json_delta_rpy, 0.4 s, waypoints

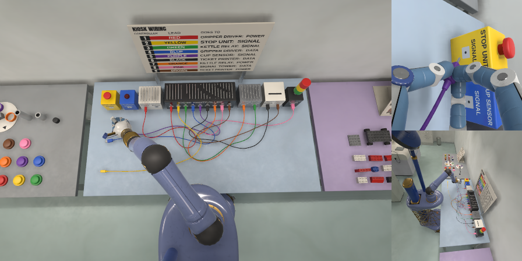R 565 454 101, 62 58 -52, 78 -46 42, 3, tips 0 -12 144, 3 1 140, -10 8 145. Base. Camera 189 39 1264, 26 0 -97, -3 -100 0

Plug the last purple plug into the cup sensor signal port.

{"arm": {"position": {"x": 8.3, "y": -30.3, "z": -9.7}, "rotation": {"roll": 1.4, "pitch": -2.1, "yaw": -25.1}, "grip": 0.00, "thumb": {"thumb_x": 0.0, "thumb_y": 14.4, "thumb_z": -8.5}, "index": {"index_x": -7.2, "index_y": -5.1, "index_z": -5.1}, "middle": {"middle_x": 17.0, "middle_y": -16.0, "middle_z": -14.0}}, "base": {"forward": 0.4, "left": -0.1, "turn_left": 0.0}}
